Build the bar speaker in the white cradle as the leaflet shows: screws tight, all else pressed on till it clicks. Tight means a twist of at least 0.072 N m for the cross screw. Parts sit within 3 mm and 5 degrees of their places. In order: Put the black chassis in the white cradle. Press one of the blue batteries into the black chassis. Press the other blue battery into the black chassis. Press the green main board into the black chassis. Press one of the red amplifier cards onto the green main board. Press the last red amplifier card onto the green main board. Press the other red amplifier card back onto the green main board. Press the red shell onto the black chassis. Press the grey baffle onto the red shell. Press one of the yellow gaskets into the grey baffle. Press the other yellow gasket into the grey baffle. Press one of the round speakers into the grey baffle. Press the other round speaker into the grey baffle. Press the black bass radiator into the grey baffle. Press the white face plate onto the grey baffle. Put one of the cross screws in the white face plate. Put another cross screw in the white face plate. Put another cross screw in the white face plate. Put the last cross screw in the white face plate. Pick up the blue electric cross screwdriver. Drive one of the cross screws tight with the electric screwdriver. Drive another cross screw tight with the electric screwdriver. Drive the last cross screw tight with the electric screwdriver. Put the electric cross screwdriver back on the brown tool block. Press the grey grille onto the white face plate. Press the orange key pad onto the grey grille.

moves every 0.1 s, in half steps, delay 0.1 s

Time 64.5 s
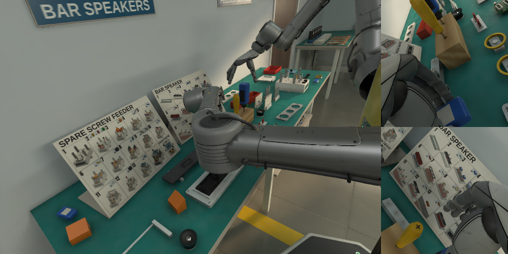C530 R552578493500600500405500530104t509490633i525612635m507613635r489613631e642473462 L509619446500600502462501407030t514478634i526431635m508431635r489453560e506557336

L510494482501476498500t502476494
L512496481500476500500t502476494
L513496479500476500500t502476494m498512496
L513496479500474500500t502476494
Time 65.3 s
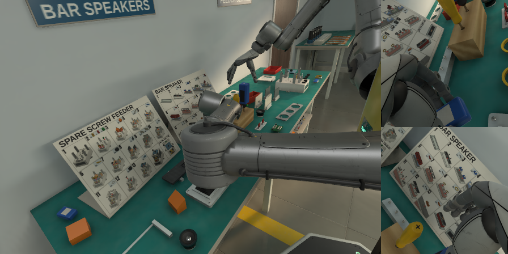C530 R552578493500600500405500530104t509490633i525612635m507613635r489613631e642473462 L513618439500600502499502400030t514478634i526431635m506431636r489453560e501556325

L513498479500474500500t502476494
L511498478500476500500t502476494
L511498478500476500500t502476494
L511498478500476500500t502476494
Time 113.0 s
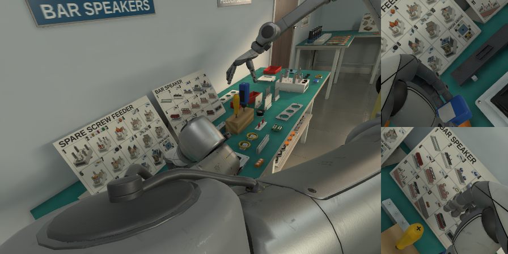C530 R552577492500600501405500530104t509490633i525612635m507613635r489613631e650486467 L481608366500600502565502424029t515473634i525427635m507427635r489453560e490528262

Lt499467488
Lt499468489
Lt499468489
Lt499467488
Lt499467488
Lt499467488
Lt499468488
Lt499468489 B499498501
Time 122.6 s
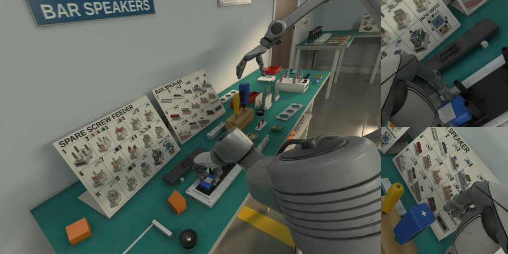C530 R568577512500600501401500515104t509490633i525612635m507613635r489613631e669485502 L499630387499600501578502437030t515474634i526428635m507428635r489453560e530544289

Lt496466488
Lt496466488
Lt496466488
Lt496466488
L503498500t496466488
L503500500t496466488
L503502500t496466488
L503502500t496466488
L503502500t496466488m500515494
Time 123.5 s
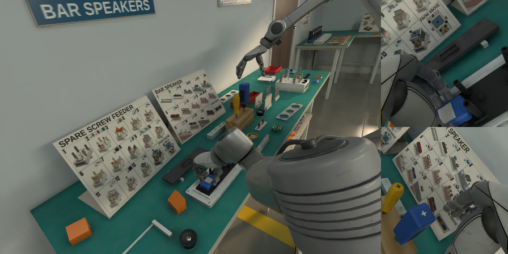C530 R568577512500600501401500515104t509490633i525612635m507613635r489613631e669485502 L499630387498600501578502437030t515474634i526428635m507428635r489453560e530544289

Lt496466488
Lt496466488
Lt496466488
Lt496466488
Lt497481495i498508498m499508497
Lt500498500i500501500m500501500
Lt500501500i500499500m500499500
hold
Lt500500499i500499500m500499500
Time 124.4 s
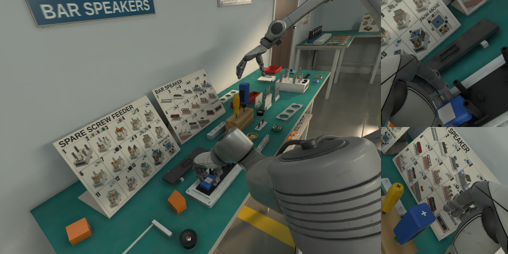C530 R568577512500600501401500515104t509490633i525612635m507613635r489613631e669485502 L499631387499600501578502437034t514476634i526427635m507426635r489453560e530544289

L503500497t500501500m500499500
Lt499504500i500496500m500496500
Lt499506500i500491500m500490500r500502505
Lt499504500i499491500m500492500
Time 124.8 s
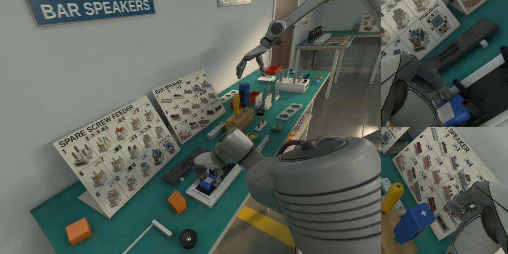C530 R568577512500600501401500515104t509490633i525612635m507613635r489613631e669485502 L499631387499600501578502437042t514480634i526422635m508421635r489454562e530544289

Li499495500m499496500r500501506
Lr500501506
Li500501500r500501505
Lt500499500
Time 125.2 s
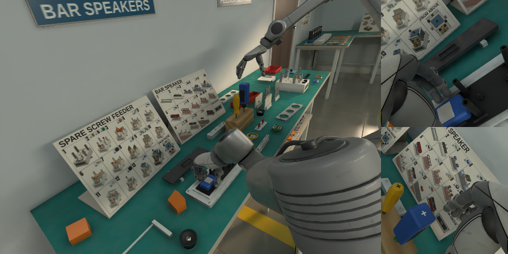C530 R568577512500600501401500515104t509490633i525612635m507613635r489613631e669485502 L499631387499600501578502437049t513482634i526417635m507417635r489456570e530544289

hold
Lr500500501
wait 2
L502488501
L502478501t500501500i500499500m500499500e499482504
L501466498e502472501
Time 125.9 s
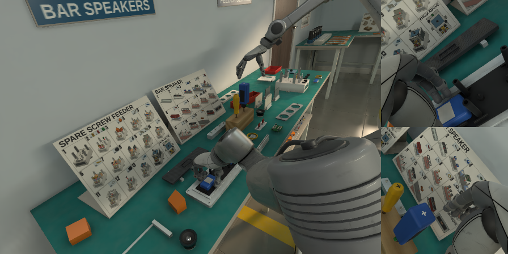C530 R568577512500600501401500515104t509490633i525612635m507613635r489613631e669486501 L499629387499600501578502437047t513481634i526418635m507417635r489456571e530542289

L501456498t500502500i500498500
L498442496
L498436490500502500500t500502500i500498500m500499500
L496446480500510500500
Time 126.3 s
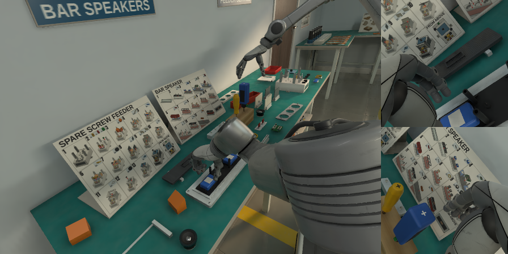C530 R568577512500600501401500515104t509490633i525612635m507613635r489613631e669486501 L499619386499600501578502437050t513483634i526416635m507416635r489456571e532535287

L493462472500520500500m500498500
L491476465498526499500t500501500i500499500
L489484461498528499500t500501500i500499500
L486488458500530500500t500501500i500499500m500499500
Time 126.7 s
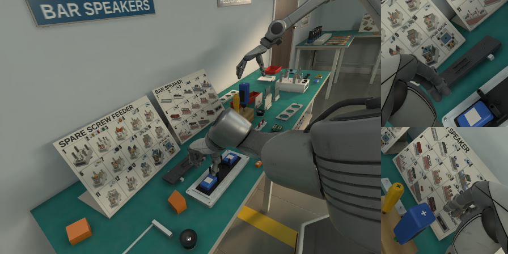C530 R568577512500600501401500515104t509490633i525612635m507613635r489613631e669486501 L497612380499600501567501426053t513484634i526414635m507414636r489456571e537528280

L486492456500530500500t500502500i500499500m500499500e519468482
L487494454498530499500i500498500m500499500
L486494456498530499500m500499500
L484494454500530500500t500501500m500498500
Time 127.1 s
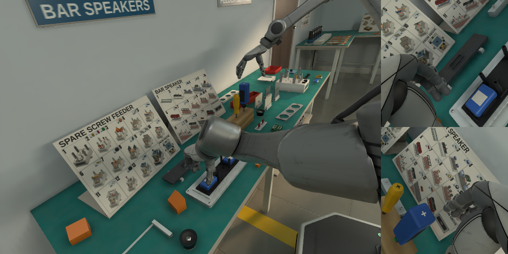C530 R568577512500600501401500515104t509490633i525612635m507613635r489613631e669485502 L494611370500600501549501413056t513486634i526413635m507413636r489456571e541521276

L484492454499530502500t500501500i500499500
L484492454497530500500t500502500i500499500
L486492456497530500500m500499500
L487492457498530499500i500498500m500499500
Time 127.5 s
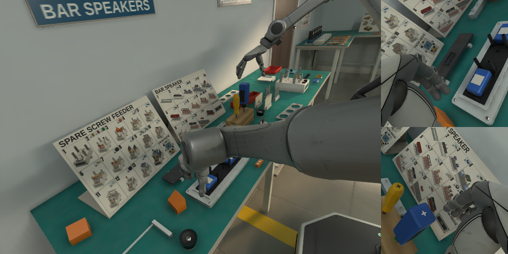C530 R568577512500600501401500515104t509490633i525612635m507613635r489613631e669485502 L490610360499600501528501404059t512487634i526412635m507411635r489456571e544518275

L489492455498532499500t500501500m500499500
L489492455498532499500t500501500m500498500
L489492455497532497500t500501500
L487492457497530497500t500502500i500499500
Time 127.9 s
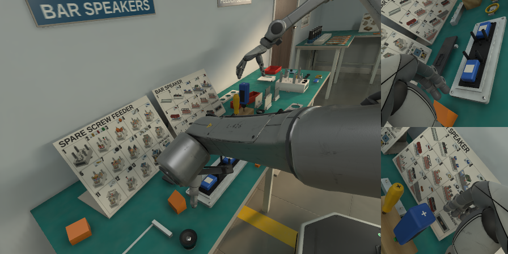C530 R568577512500600501401500515104t509490633i525612635m507613635r489613631e669485502 L487608351499600501506501400062t512488634i526410635m507410635r489456571e544521272

L486494456498530499500
L487494457498530499500i500498500m500499500e487508515
L489494461498528499500
L491494468497522500500t500501500m500499500
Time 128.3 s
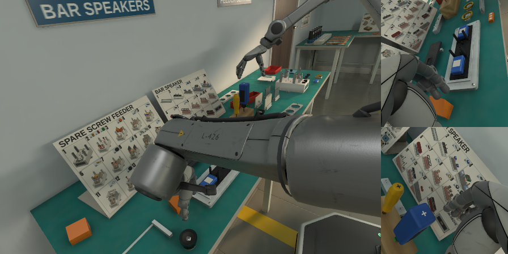C530 R568577512500600501401500515104t509490633i525612635m507613635r489613631e669486501 L483607342499600501484501401065t512490634i526409635m507409635r489456571e543523274

L494496473496518499500m500499500
L497496479498514499500
L496496486498510499500
L499498492498506499500
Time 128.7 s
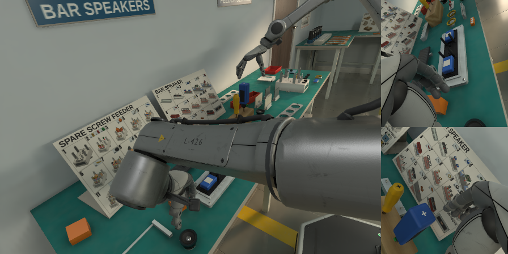C530 R568577512500600501401500515104t509490633i525612635m507613635r489613631e669486501 L481606336500600501471501404066t512490634i526408635m507408635r489456571e542524275

hold
hold
hold
R503494500 L503492500
R503482500e496486502 L503482500e496484505
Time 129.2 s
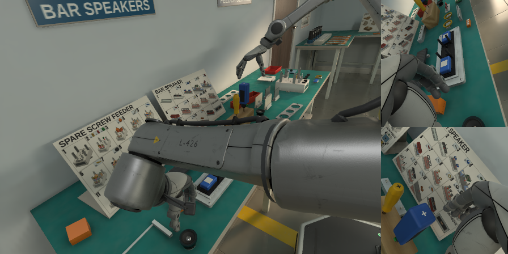C530 R568577512500600501401500515104t509490633i525612635m507613635r489613631e669486501 L481606336500600500470500405066t512490634i526408635m507408635r489456571e542524275

R503466500e495470503 L503466500e496466505
R503452500e494458500 L502452501e496456505
R504446501e497456497 L503444500e497456503
R503450500e497458500 L503448500e497458503
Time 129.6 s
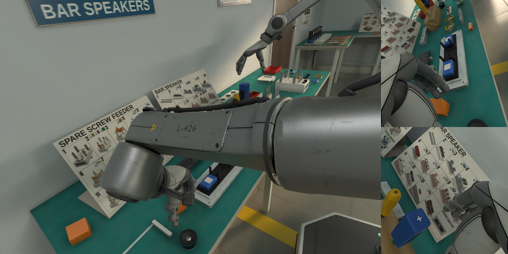C530 R568569512500600501401500515104t509490633i525612635m507613635r489613631e670477501 L481598336500600500470500405066t512490634i526408635m507408635r489456571e542516275

R501454498e496460502 L502454501e496458505
R503458500e493460502 L502458501e496460505
R503462500e493462502 L502460501e496460505
R503472500e490468505 L503472500e495466506
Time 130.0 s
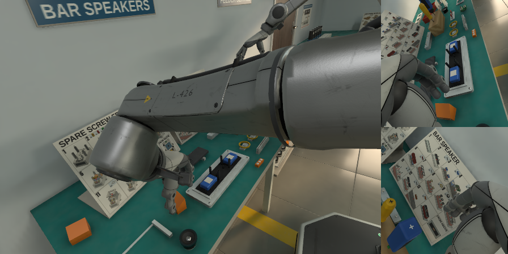C530 R568560512500600501401500515104t509490633i525612635m507613635r489613631e669468501 L481589336500600500470500405066t512490634i526408635m507408635r489456571e542506275

hold
L503496500
L503498500
hold
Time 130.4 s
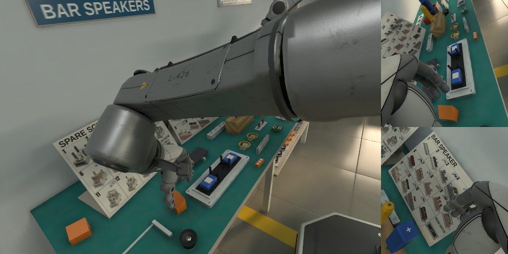C530 R568558512500600501401500515104t509490633i525612635m507613635r489613631e669466502 L481586336500600500470500405066t512490634i526408635m507408635r489456571e541504275

hold
hold
R505494504499500504500
R505484510498502511500
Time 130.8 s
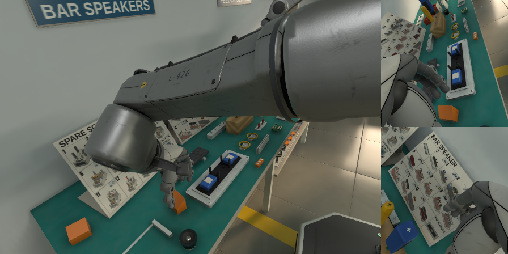C530 R568557512500600501401500515104t509490633i525612635m507613635r489613631e670466502 L481586336500600500470500405066t512490634i526408635m507408635r489456571e541504275

R510470519500504521500e539508510
R515458529501506530500e558510513
R521450537500510537500e575524521
R529448549500516543500e591538527
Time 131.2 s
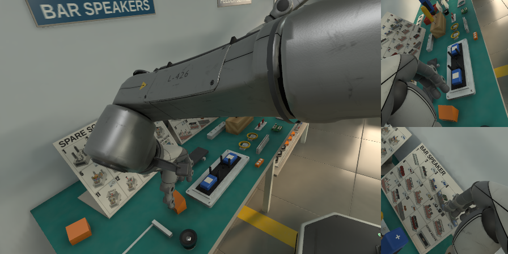C530 R569550516483598500403483519104t509490633i525612635m507613635r489613631e683469505 L481586336501600500470500405066t512490634i526408635m507408635r489456571e541504275

R539452561503524545500
R553464567503532542500e603570529
R561482567501536535500e601586527
R571508562499540526500e593602528
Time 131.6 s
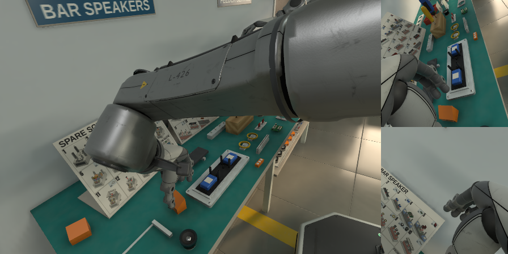C530 R576541530454588508419454536104t509490633i525612635m507613635r489613631e706483511 L481586336501600500470500405066t512490634i526408635m507408635r489456571e541504275

R574540549495540514500e580614527
R577574536493540499500e562622523
R581612523489538479500e541620520
R573640495483528461500e520616520
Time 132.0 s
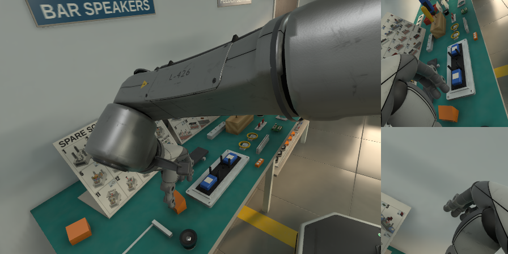C530 R591553541452586518436452560104t509490633i525612635m506613635r489613631e720510516 L481586336500600500470500405066t512490634i526408635m507408635r489456571e541504275

R564648460481512452500e503606518
R551636433480498450500e487598515
R539610422481488454500e480582514
R529582427483484461500e477564511
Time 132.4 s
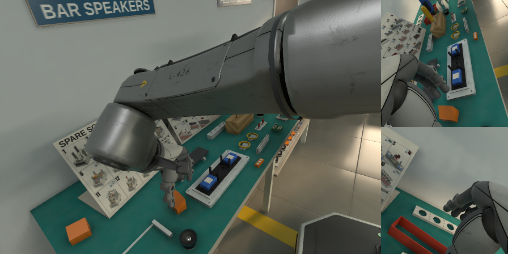C530 R605586529488599506427487567104t509490633i525612635m506613635r489613631e719531519 L481586336500600500470500405066t512490634i526408635m507408635r489456571e541504275

R521550446490486472500e479542508
R511524470495492485500
R505506488
R504500498
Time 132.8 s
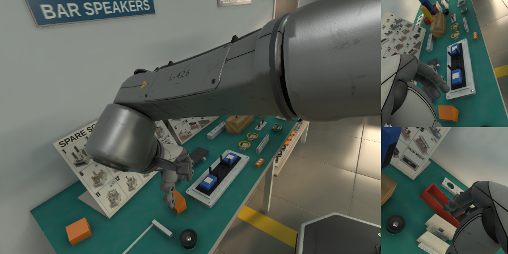C530 R608593521500600501422500563104t509490633i525612635m506613635r489613631e717536520 L481586336500600500470500405066t512490634i526408635m507408635r489456571e541504275

hold
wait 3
R503498500
hold
R504498498
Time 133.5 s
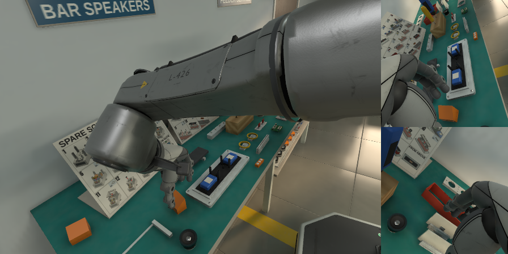C530 R609593522501600500422500563104t509490633i525612635m506613635r489613631e717536520 L481586336500600500470500405066t512490634i526408635m507408635r489456571e541504275

hold
R503498500
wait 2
Rr499483501
Rr499454491
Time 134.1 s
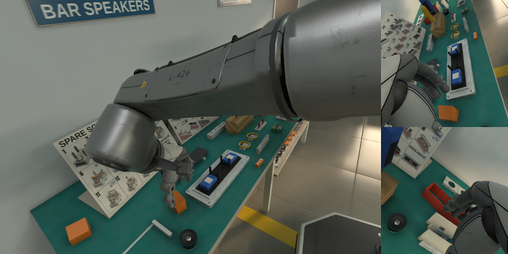C530 R609593522501600500422500563104t509490633i525612635m506613635r488609632e717535520 L481586336500600500470500405066t512490634i526408635m507408635r489456571e541504275

Ri501500500r500435460
Rr501453443
Rr502481454
hold
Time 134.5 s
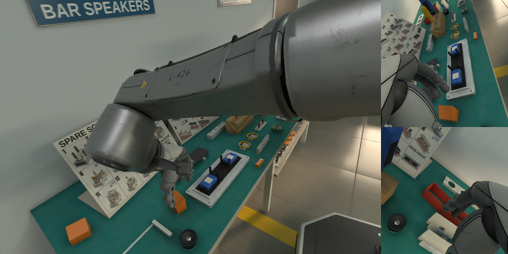C530 R609593522501600500422500563104t509490633i526612635m506613635r489543577e717535520 L481586336500600500470500405066t512490634i526408635m507408635r489456571e541504275

Rr500500494
Rt500501500i500499500m500499500r500500498
R500502494
R498504487t500502501i500498501
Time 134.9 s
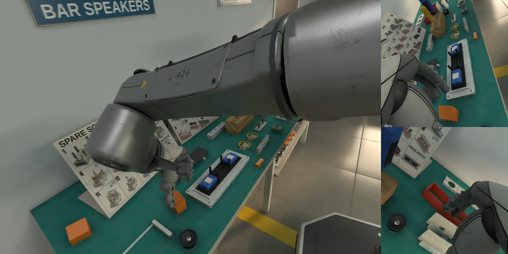C530 R609593521501600500422500563104t509491633i526611635m506612635r489544571e717536520 L481586336500600500470500405066t512490634i526408635m507408635r489456571e541504275

R496510478m500497500
R493514472t500503500i500498500m500499500
R489520464t501504500i500496500m500496500
R489522458t500503501i500499500m500498500
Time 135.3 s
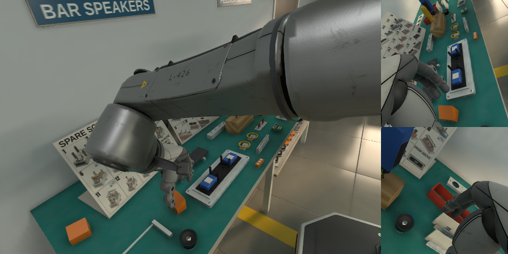C530 R607596515501600500422500563098t509494634i526608636m506610635r489544571e714544521 L481586336500600500470500405066t512490634i526408635m507408635r489456571e541504275

R489520458t500515502i500494501m500491500r500500498
R491516465t500502500i500498500m500498500r500499500e476564495
R490514470t500499499i500497500m500497500r500500501e476612476
R488514471t500496498i500499499m500499500r500500501e463682439
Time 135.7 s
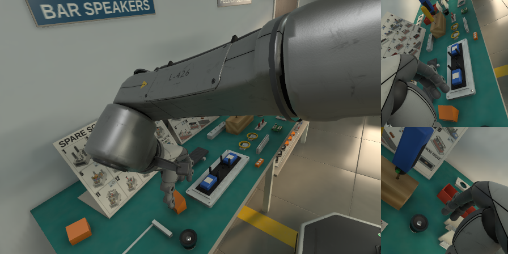C530 R604600507500600500422500563089t510500635i526604636m506605635r489543571e709560518 L481586336500600500470500405066t512490634i526408635m507408635r489456571e541504275

R489520467t500501499i500497499m500495500e439726396
R490526460t501503500i500497500m500495500e426702382
R487530448t501505500i500495500m500495500e430638398
R483530440t501505500i500494500m500495500e443586423
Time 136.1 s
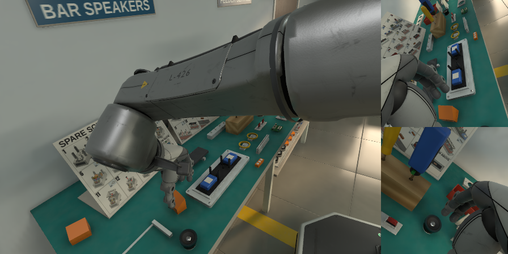C530 R601606499500600500422500563081t511502634i526600636m506599635r489543571e696600496 L481586336500600500470500405066t512490634i526408635m507408635r489456571e541504275

R482530436t501504500m500495500e455554445
R480528435t501504500i500495500m500495500e462538461
R477526435502500501500t501505500i500494500m500495500e464530468
R477526435e467526468
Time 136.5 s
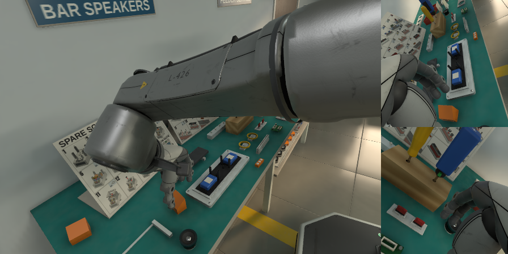C530 R596613483500600501422499563067t512509634i526591635m506592635r489543571e688609486 L481586336500600500470500405066t512490634i526408635m507408635r489456571e541504275

R478526438500498503500t501504500i500497500m500497500e472524468
R483534453t500508500i500496500m500496500r500500499e490518472
R493544472t501515499i500492500m500493499r500500497
R499544489t500501500i500499500m500499500r500500501
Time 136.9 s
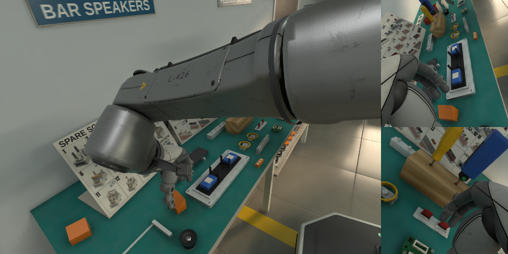C530 R592619474499600501422498562053t513517634i526586635m506587635r489543570e686613480 L481586335501600500470500405066t512490634i526408635m507408635r489456571e541504275

R501536498i500503500r500500501
R502528501i500504500
R502520501
R503510500
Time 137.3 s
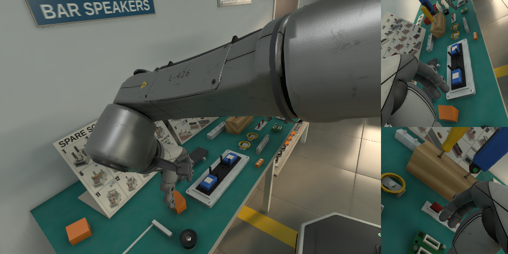C530 R592626474499600501422498562059t513514634i526589635m506588635r489543571e690614478 L481586336500600500470500405066t512490634i526408635m507408635r489456571e541504275

R503502500
hold
hold
R503504500
R503510500500502500500t500501500i500499500m500499500
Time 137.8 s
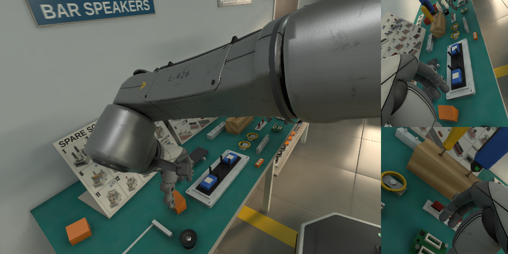C530 R592627474499600501422498562059t512513634i526588635m506588635r489543571e690614477 L481586336500600500470500405066t512490634i526408635m507408635r489456571e541504275

R503516500
R504518501i500498500
R503520503t500501500i500499500
R503522503t500501500i500499500m500499500
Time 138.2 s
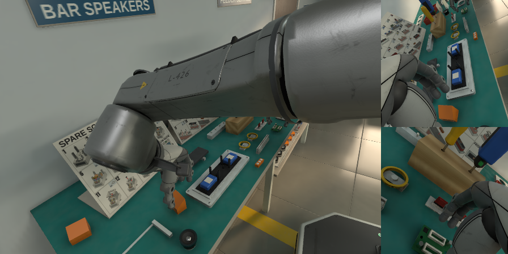C530 R592632474499600501422499563057t513514634i526587635m506587635r489543571e692615476 L481586336500600500470500405066t512490634i526408635m507408635r489456571e541504275

R503524500
R503522500
R503516500
R503512500
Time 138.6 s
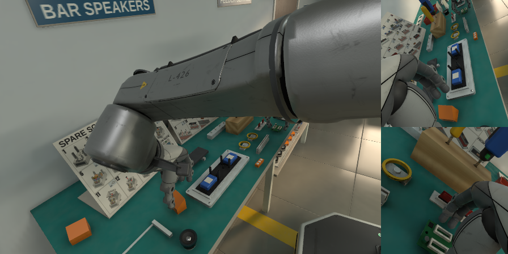C530 R593636474499600501422499563056t513515634i525587635m506587635r489543571e694615475 L481586336500600500470500405066t512490634i526408635m507408635r489456571e541504275

hold
R502502501
hold
hold
Rt500502500i500498500m500498500
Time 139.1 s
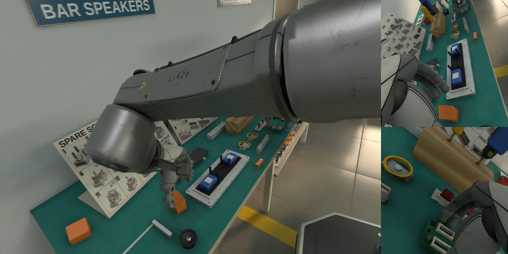C530 R592637474499600501422498563056t513515634i525587635m506587635r489543571e695615474 L481586336500600500470500405066t512490634i526408635m507408635r489456571e541504275

Rt501505500i500495500m500495500
Ri500495500
Rt501504500i500495500m500495500
Rt501504500i500495500m500495500
Ri500495500m501495500
